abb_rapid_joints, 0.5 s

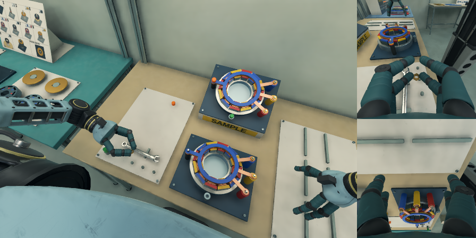R joints 81 86 -106 123 -92 60 35, 351 -289 987, 0 25 -97, -100 1 0, 112, tips 19 -66 132, 19 66 131, -19 66 131, -19 -66 131. L joints 14 88 -62 100 158 -68 -43, 269 267 998, -13 -93 -35, -99 13 0, 8, tips 19 13 130, 19 -11 130, -19 -13 130, -19 13 131. Torso joints 843. Base. Camera 118 27 1531, 51 21 -83, 38 -93 0
T_ROB_R: MoveAbsJ [80.5,85.5,-106.1,122.9,-92.3,60.0,35.4], vmax, fine, tool0;
T_ROB_R: g_MoveTo 111.7;
T_ROB_R: Set_thumb [18.9,-66.4,131.5];
T_ROB_R: Set_index [18.6,65.7,131.4];
T_ROB_R: Set_middle [-18.6,65.7,131.4];
T_ROB_R: Set_ring [-18.6,-65.9,131.1];
T_ROB_L: MoveAbsJ [14.0,87.6,-61.9,100.2,158.2,-68.4,-42.7], vmax, fine, tool0;
T_ROB_L: g_MoveTo 7.8;
T_ROB_L: Set_thumb [18.8,12.8,129.9];
T_ROB_L: Set_index [18.6,-11.2,130.1];
T_ROB_L: Set_middle [-18.6,-13.1,130.3];
T_ROB_L: Set_ring [-18.6,13.3,130.7];
Set_torso [843.3];
Set_base [0.0,0.0,0.0];

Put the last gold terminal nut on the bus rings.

T_ROB_R: Set_thumb [19.0,-66.3,131.6];
T_ROB_R: Set_index [18.6,65.6,131.5];
T_ROB_R: Set_middle [-18.6,65.6,131.5];
T_ROB_R: Set_ring [-18.6,-66.6,131.2];
T_ROB_L: MoveAbsJ [15.5,85.2,-60.3,109.5,154.6,-59.2,-34.6], vmax, fine, tool0;
T_ROB_L: g_MoveTo 7.7;
T_ROB_L: Set_index [18.6,-11.1,130.2];
T_ROB_L: Set_middle [-18.6,-11.0,129.1];
T_ROB_L: Set_ring [-18.6,11.1,130.0];
Set_base [0.2,0.1,0.0];
